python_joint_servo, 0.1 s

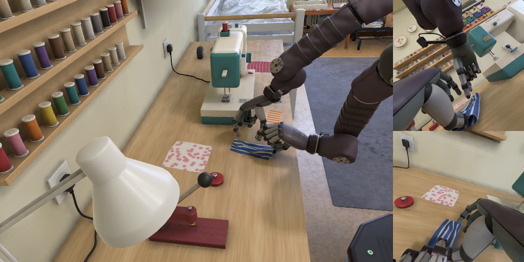R joints -35 56 -39 87 67 10 -28, 717 -78 48, 11 33 -94, 97 -24 3, 36, tips 15 5 140, 15 78 140, 7 35 80, -9 32 70, -22 31 63. L joints -11 65 13 114 4 -86 -31, 665 -45 39, 80 -19 -57, -56 13 -82, 24, tips 15 -14 140, 15 -71 141, 6 -35 80, -9 -32 70, -22 -31 62. Torso joints 461. Camera 677 841 674, 20 -81 -55, -98 -19 -8
right.servo_j([-0.618, 0.975, -0.684, 1.521, 1.162, 0.172, -0.494])
right.gripper.move(0.036)
right.move_thumb(0.015, 0.005, 0.140)
right.move_index(0.015, 0.078, 0.140)
right.move_middle(0.007, 0.035, 0.080)
right.move_ring(-0.009, 0.032, 0.070)
right.move_little(-0.022, 0.031, 0.063)
left.servo_j([-0.191, 1.135, 0.226, 1.981, 0.069, -1.507, -0.546])
left.gripper.move(0.024)
left.move_thumb(0.015, -0.014, 0.140)
left.move_index(0.015, -0.071, 0.141)
left.move_middle(0.006, -0.035, 0.080)
left.move_ring(-0.009, -0.032, 0.070)
left.move_little(-0.022, -0.031, 0.062)
torso.move(0.461)

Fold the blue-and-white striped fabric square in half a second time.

right.servo_j([-0.603, 0.995, -0.665, 1.519, 1.171, 0.148, -0.498])
right.move_index(0.015, 0.079, 0.140)
right.move_little(-0.022, 0.032, 0.063)
left.servo_j([-0.190, 1.143, 0.223, 1.977, 0.064, -1.511, -0.544])
